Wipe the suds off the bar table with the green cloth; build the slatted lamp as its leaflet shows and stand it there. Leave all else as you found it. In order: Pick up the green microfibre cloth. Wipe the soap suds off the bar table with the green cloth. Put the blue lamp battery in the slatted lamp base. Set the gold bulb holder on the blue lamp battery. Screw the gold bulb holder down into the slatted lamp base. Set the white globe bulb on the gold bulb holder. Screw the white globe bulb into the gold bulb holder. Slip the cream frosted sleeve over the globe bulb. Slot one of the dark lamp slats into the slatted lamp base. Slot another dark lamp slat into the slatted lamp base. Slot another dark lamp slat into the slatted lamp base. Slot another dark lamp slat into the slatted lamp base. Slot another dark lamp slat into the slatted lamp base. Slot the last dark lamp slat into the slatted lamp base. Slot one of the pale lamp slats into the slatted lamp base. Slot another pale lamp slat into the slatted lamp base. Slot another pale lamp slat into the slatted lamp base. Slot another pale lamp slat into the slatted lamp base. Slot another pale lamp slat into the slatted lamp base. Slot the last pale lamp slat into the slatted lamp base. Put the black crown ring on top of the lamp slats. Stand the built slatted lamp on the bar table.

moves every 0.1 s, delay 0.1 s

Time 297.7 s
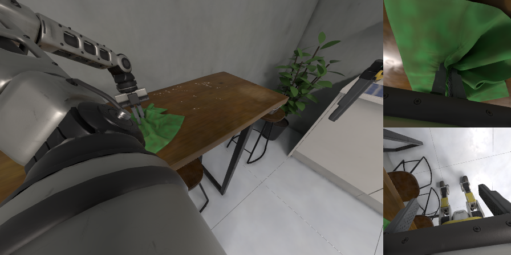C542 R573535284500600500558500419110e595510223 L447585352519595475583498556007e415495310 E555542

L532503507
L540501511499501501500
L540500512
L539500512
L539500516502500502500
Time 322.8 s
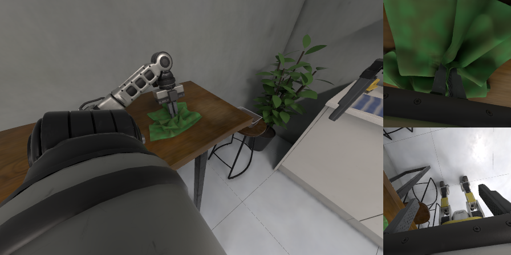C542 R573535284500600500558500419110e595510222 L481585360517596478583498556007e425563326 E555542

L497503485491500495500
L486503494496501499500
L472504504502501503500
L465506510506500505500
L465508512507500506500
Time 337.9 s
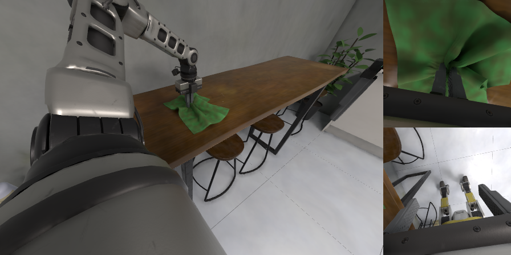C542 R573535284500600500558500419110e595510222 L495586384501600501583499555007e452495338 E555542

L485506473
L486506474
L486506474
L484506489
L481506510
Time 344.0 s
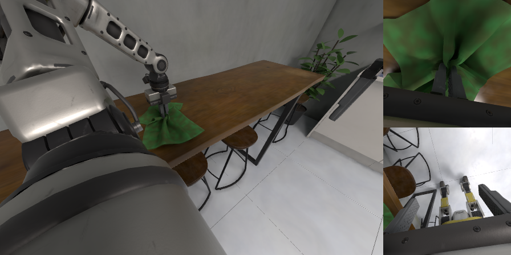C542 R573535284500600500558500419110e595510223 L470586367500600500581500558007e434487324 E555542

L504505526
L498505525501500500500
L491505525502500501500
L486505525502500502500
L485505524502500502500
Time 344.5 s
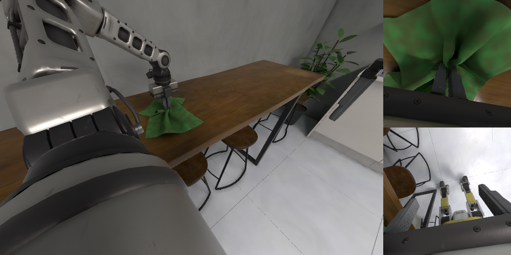C542 R573535284500600500558500419110e595510223 L470586379500600501581500558007e434493329 E555542

L485505524502500502500
L485505524502500502500
L485505524502500502500
L485505524502500502500
L485505524503500502500
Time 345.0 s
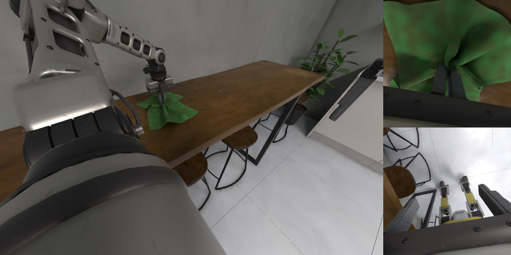C542 R573535284500600500558500419110e595510223 L462586391497600505581500558007e434498332 E555542

L485504524503500502500
L485504524502500502500
L486504524502501502500
L485504524502501503500
L485504524502500502500
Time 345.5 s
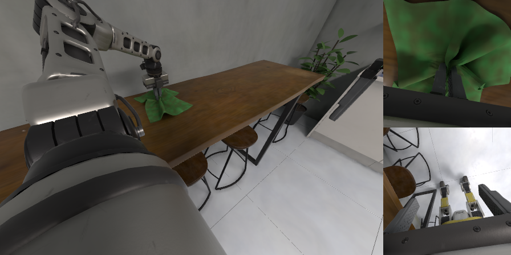C542 R573535284500600500558500419110e595510223 L454586405494599509581500558007e435507337 E555542

L486504523503500502500
L488504521
L488504521502500502500
L488504521502500502500
L488503521502500502500
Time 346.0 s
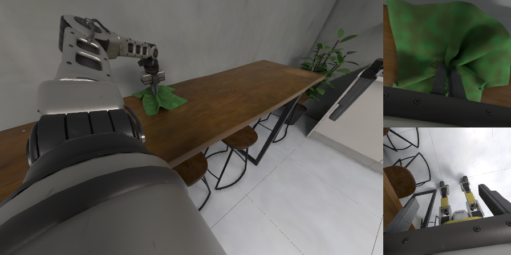C542 R573535284500600500558500419110e595510223 L447586416491599513581500558007e438515341 E555542

L488503521502500502500
L488503521502500502500
L488503520502500501500
L486502510502500501500
L482502496
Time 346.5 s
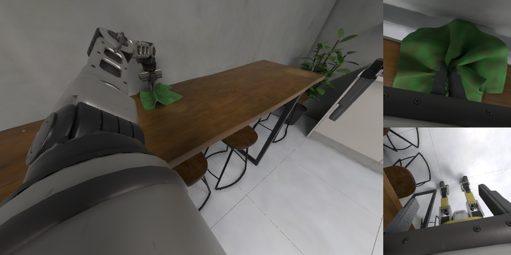C542 R573535284500600500558500419110e595510223 L442586426488598516581500558007e448520346 E555542

L478503487
L478504485
L476508483499500502500
L480506484499500501500
L485505481498501499500
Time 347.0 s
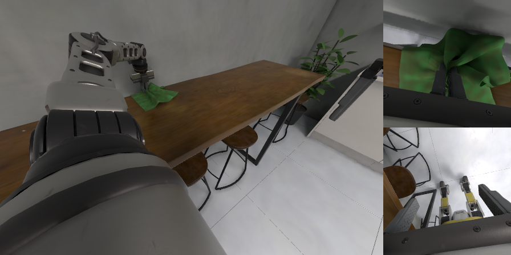C542 R573535284500600500558500419110e595510223 L431586421487598517581500559007e435521340 E555542

L489507475497501498500
L491508472497500498500
L493509471496499498500
L494509471495500498500
L494510471495500499500
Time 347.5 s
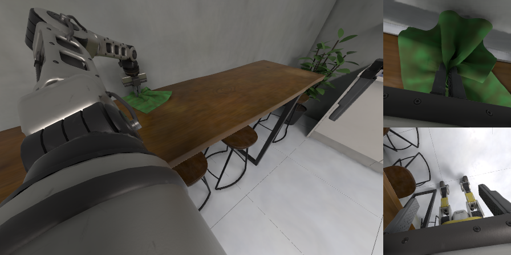C542 R573535284500600500558500419110e595510223 L425586408491598515581499559007e426508331 E555542

L495510471495500499500
L495510471495501498500
L495510471495501498500
L494510471495500498500
L495510470495500498500
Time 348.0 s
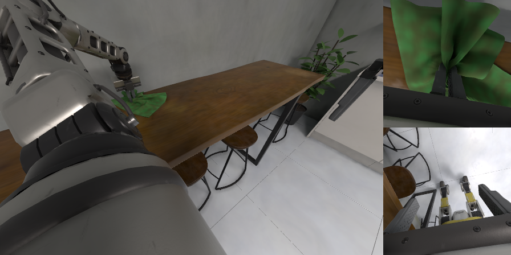C542 R573535284500600500558500419110e595510223 L423586396493599511581499558007e423501325 E555542

L495510470495500498500
L495509470495501498500
L495509470495501498500
L495509470495500498500
L495508470495500498500
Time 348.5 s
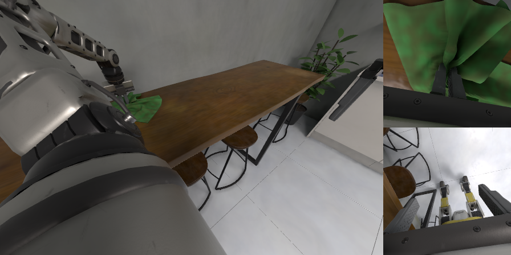C542 R573535284500600500558500419110e595510223 L420586381497600506581499558007e419493315 E555542

L494508471495501498500
L494507472495501498500
L497507479496500499500
hold
hold
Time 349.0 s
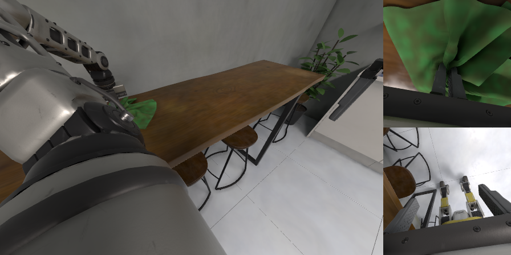C542 R573535284500600500558500419110e595510223 L417586369500600502581499558007e417491309 E555542

hold
hold
hold
B495500500
B487500500
L499507496 B476500500
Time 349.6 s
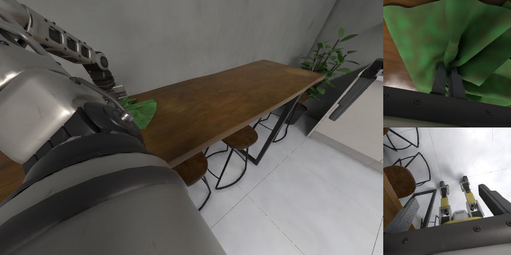C542 R573535284499600500558500419110e595510222 L417586369500600501581500559007e416490308 E555542

B466500500
B456500500
B448500500
B442500500
B438500500
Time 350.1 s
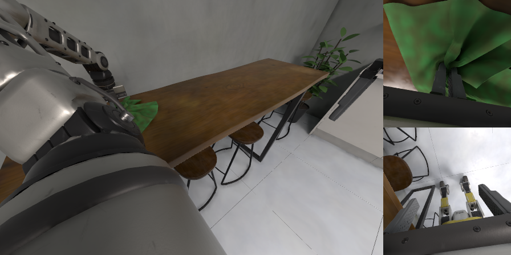C542 R573535284500600500558500419110e598510224 L417586369500600501581499559007e419490310 E555542

B435500500
B433500500
B434500500
B437500500
B441500500
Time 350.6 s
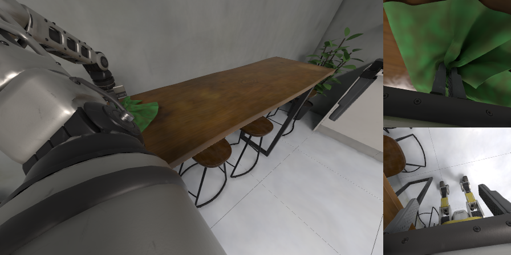C542 R573535284500600500558500419110e595510223 L418586369500600501581499558007e417490309 E555542

B447500500
B454500499
B463500499
B472500500
B483500501
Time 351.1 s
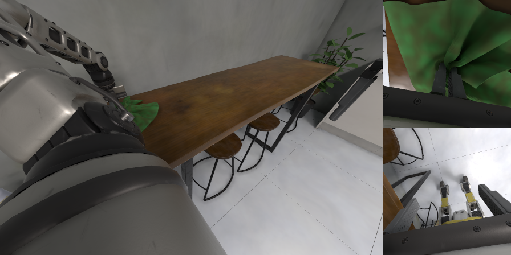C542 R573535284500600500558500419110e596510223 L418586369500600501581499558007e417490309 E555542

B493500500
hold
hold
hold
hold
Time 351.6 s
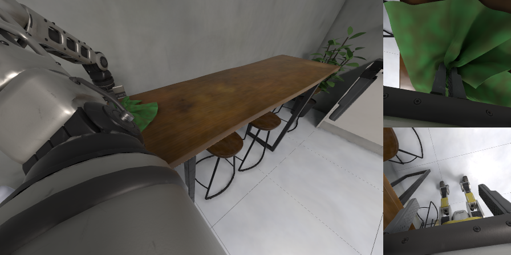C542 R573535284500600500558500419110e595510223 L417586368500600501581500559007e417490309 E555542

hold
L500501501500500500500
hold
L501502502 B499500500
L503501502 B498500500
L504502502 B496500500
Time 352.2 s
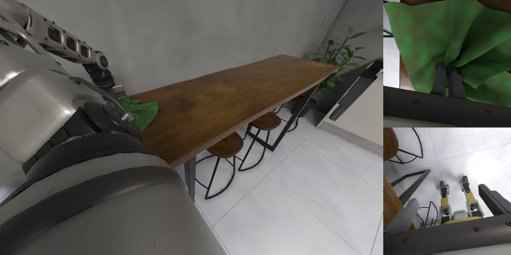C542 R573535284500600500558500419110e595510223 L417586369499600501581500559007e417490308 E555542

L504502503 B495500500
L505501503 B494500500
L506502504 B494500500
L507502504 B493500500
L507501505 B491500500
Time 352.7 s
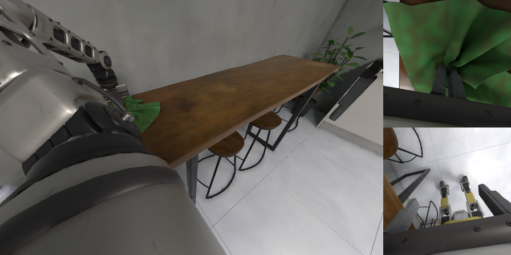C542 R573535284500600500558500419110e596510223 L420586370499600501581500559007e418491310 E555542

L508502506 B490500500
L509502506 B490500500
L510502506 B489500500
L510502507 B488500500
L511501508 B488500500
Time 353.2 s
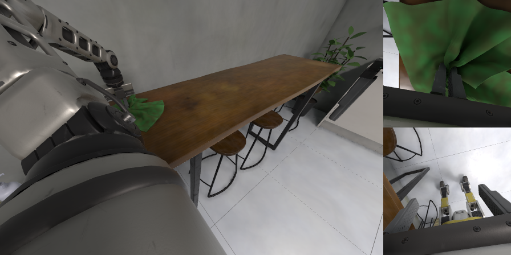C542 R573535284500600500558500419110e596510223 L424586374499600501581500559007e419491313 E555542

L511502508 B487500500
L512502508 B486500500
L513501509 B485500500
L513502509 B485500500
L513502509 B485500500
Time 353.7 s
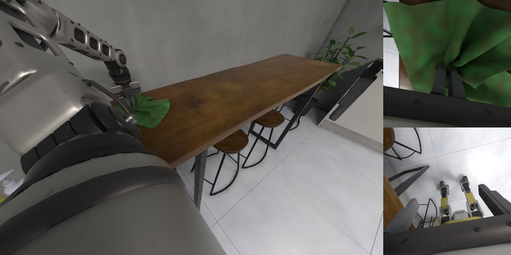C542 R573535284500600500558500419110e595510222 L431586379500600501581500559007e421493317 E555542

L514501509 B484500500
L514502510 B484500500
L514502510 B483500499
L514501510 B483500499
L515502510 B483500500
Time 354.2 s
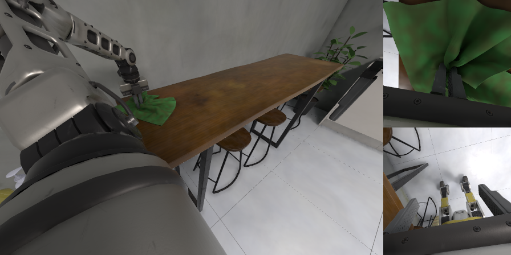C542 R573535284500600500558500419110e596510223 L438586383499600501581500559007e424495322 E555542

L515502510 B483500500
L515501510e508505510 B483500500
L515502511 B483500500
L515502511 B483500500
L515501510 B483500500
